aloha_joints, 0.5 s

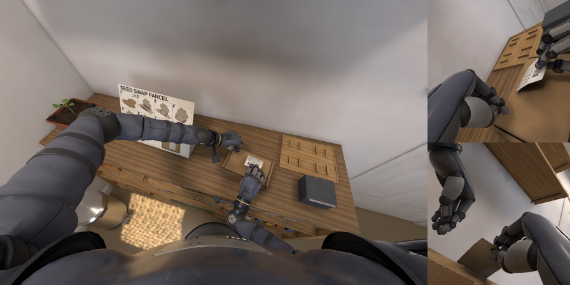R joints -10 15 -49 84 -113 -87 118, 405 -171 932, 86 -43 -27, 24 -12 96, 0, tips 15 45 123, 21 54 125, 3 54 125, -12 46 120, -28 51 110. L joints 73 15 -116 82 59 -4 20, 496 -109 928, 7 -30 -95, -30 90 -31, 0, tips 13 -57 118, 21 -43 122, 4 -53 126, -13 -51 121, -28 -53 109. Torso joints 849. Base. Head 0 56. Camera 122 0 1548, 56 0 -83, 0 -100 0
[1.277, 0.270, -2.024, 1.434, 1.027, -0.067, 0.346, 0.00, 0.013, -0.057, 0.118, 0.021, -0.043, 0.122, 0.004, -0.053, 0.126, -0.013, -0.051, 0.121, -0.028, -0.053, 0.109, -0.174, 0.264, -0.856, 1.461, -1.966, -1.520, 2.054, 0.00, 0.015, 0.045, 0.123, 0.021, 0.054, 0.125, 0.003, 0.054, 0.125, -0.012, 0.046, 0.120, -0.028, 0.051, 0.110, 0.849, 0.000, 0.000, 0.000, 0.001, 0.976]

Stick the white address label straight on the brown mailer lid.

[1.276, 0.270, -2.023, 1.434, 1.027, -0.068, 0.345, 0.00, 0.020, -0.079, 0.103, 0.019, -0.030, 0.114, 0.005, -0.039, 0.119, -0.013, -0.051, 0.121, -0.028, -0.053, 0.109, -0.194, 0.261, -0.849, 1.484, -1.913, -1.478, 2.033, 0.00, 0.020, 0.077, 0.104, 0.019, 0.033, 0.114, 0.005, 0.042, 0.118, -0.012, 0.046, 0.120, -0.028, 0.051, 0.110, 0.849, 0.000, 0.000, 0.000, 0.002, 0.976]
